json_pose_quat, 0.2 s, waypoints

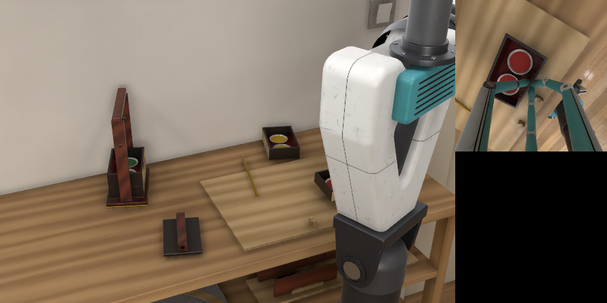R 274 -371 48, 15 -6 -99, -90 41 -16, 0, tips 0 -10 198, 4 3 199, -3 3 200. Base. Camera -394 725 878, 61 -61 -50, -71 -70 -1
{"arm": {"position": [0.274, -0.371, 0.048], "rotation": [0.044, -0.540, 0.838, -0.067], "gripper": 0.000, "thumb": [0.000, -0.010, 0.198], "index": [0.004, 0.003, 0.199], "middle": [-0.003, 0.003, 0.200]}, "base": [0.000, 0.000, 0.000]}

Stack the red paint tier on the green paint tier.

{"arm": {"position": [0.281, -0.370, 0.062], "rotation": [0.051, -0.551, 0.830, -0.077], "gripper": 0.035, "thumb": [0.000, 0.014, 0.188], "index": [-0.024, -0.014, 0.182], "middle": [0.027, -0.015, 0.182]}}
